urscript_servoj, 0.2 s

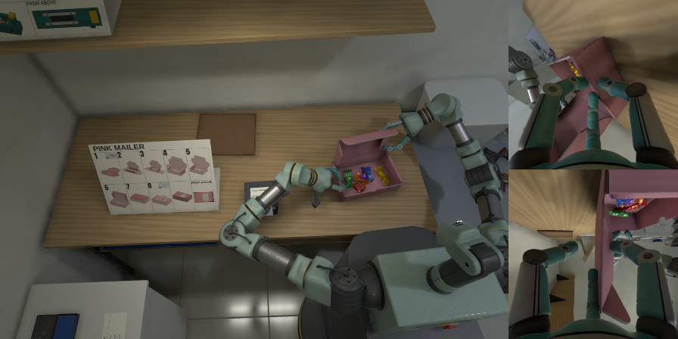R joints 68 27 -39 69 -105 110 28, 577 -77 141, -12 86 -49, -88 14 46, 54, tips 0 -34 147, 31 18 147, -30 17 147. L joints 62 54 -58 118 -96 69 130, 445 104 69, 8 -77 -63, -6 63 -78, 18, tips 0 17 147, 15 -8 146, -15 -8 146. Torso joints 248. Base. Camera -106 439 1192, 50 -2 -86, -11 -99 -4
servoj([1.1872, 0.4642, -0.6816, 1.2050, -1.8408, 1.9175, 0.4818]) # right
rq_move(159) # right
set_thumb([0.000, -0.034, 0.147]) # right
set_index([0.031, 0.018, 0.147]) # right
set_middle([-0.030, 0.017, 0.147]) # right
servoj([1.0735, 0.9484, -1.0149, 2.0560, -1.6786, 1.2066, 2.2735]) # left
rq_move(223) # left
set_thumb([0.000, 0.017, 0.147]) # left
set_index([0.015, -0.008, 0.146]) # left
set_middle([-0.015, -0.008, 0.146]) # left
set_torso([0.248])
set_base([0.000, 0.000, 0.0000])

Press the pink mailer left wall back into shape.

servoj([1.1140, 0.5117, -0.5914, 1.3169, -1.8830, 1.9067, 0.8195]) # right
rq_move(164) # right
set_thumb([0.000, -0.035, 0.146]) # right
set_index([0.028, 0.015, 0.146]) # right
set_middle([-0.029, 0.017, 0.147]) # right
servoj([1.0675, 0.9429, -1.0322, 2.0478, -1.6943, 1.2137, 2.2714]) # left
rq_move(215) # left
set_thumb([0.000, 0.017, 0.146]) # left
set_index([0.020, 0.004, 0.146]) # left
set_middle([-0.019, 0.004, 0.145]) # left
